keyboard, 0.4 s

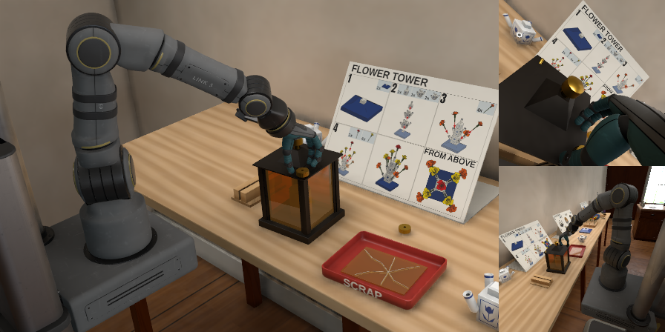R 51 616 1200, 0 100 0, 85 0 52, 40, tips 13 12 105, 20 64 105, 5 64 105. Base. Camera 793, -4 45 89, 100 10 0

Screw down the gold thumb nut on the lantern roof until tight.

> d1 f1 s22 x2 thumb -1 1 0
